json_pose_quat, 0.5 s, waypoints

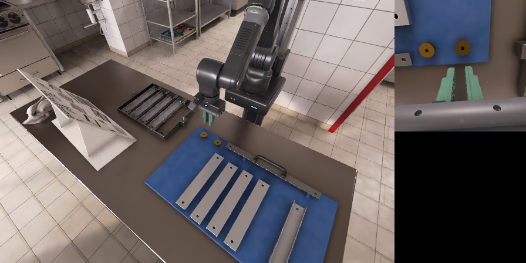R 502 -28 971, 0 0 -100, -2 -100 0, 14. Base. Camera 923 223 1510, -51 -37 -78, -57 82 -2
{"arm": {"position": [0.502, -0.028, 0.971], "rotation": [0.000, -1.000, 0.008, 0.000], "gripper": 0.014}, "base": [0.000, 0.000, 0.000]}

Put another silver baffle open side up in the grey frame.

{"arm": {"position": [0.567, 0.163, 0.970], "rotation": [0.000, -1.000, 0.012, 0.000]}}
